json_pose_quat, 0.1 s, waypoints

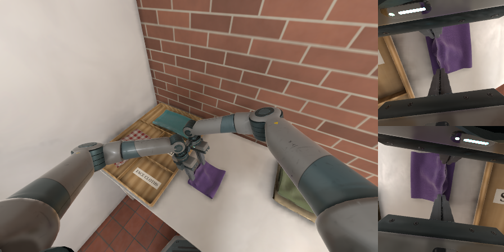R 568 -67 840, -19 -28 -94, 52 78 -34, 2. L 471 -3 839, -19 -29 -94, -52 -78 35, 2. Base. Head 2 45. Camera 138 3 1584, 70 2 -71, 3 -100 0
{"right": {"position": [0.568, -0.067, 0.840], "rotation": [0.050, -0.286, -0.942, 0.166], "gripper": 0.002}, "left": {"position": [0.471, -0.003, 0.839], "rotation": [0.168, 0.942, -0.285, -0.051], "gripper": 0.002}, "base": [0.000, 0.000, 0.000], "head": [0.033, 0.786]}

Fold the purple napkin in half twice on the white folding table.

{"right": {"position": [0.570, -0.065, 0.835], "rotation": [0.071, -0.280, -0.928, 0.234], "gripper": 0.001}, "left": {"position": [0.471, 0.000, 0.833], "rotation": [0.235, 0.928, -0.282, -0.070], "gripper": 0.000}, "head": [0.017, 0.789]}
